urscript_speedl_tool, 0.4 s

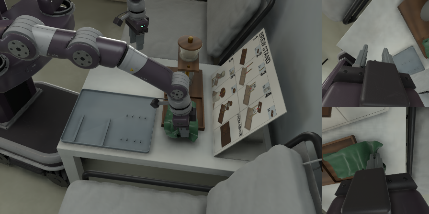R 135 797 604, 22 98 -1, -15 2 -99, 4. L -53 702 976, 0 100 0, 53 0 -85, 44. Base. Camera 844, 5 74 67, 100 -6 0

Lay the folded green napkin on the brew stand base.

speedl(in_tool([0.008, -0.044, -0.060, 0.08, 0.02, -0.07]), a=5) # right
rq_move(237) # right
speedl(in_tool([0.000, 0.000, 0.000, 0.00, 0.00, 0.00]), a=5) # left
rq_move(136) # left
set_base([0.000, 0.000, 0.000])
